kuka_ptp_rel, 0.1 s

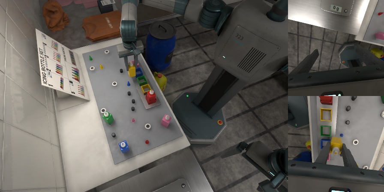R joints 84 76 -81 124 -90 93 -17, 461 -419 158, 1 0 -100, 91 -42 1, 39. L joints 88 46 -63 110 -82 114 -115, 550 261 297, 0 0 -100, 0 -100 0, 128. Torso joints 712. Base. Camera 826 55 876, -35 -35 -87, -73 69 2

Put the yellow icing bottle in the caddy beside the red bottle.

R: PTP_REL {A1 -0.19, A2 -2.84, A3 -0.19, A4 1.77, A5 -0.46, A6 0.02, A7 3.90}
R: GRIP(31.4)
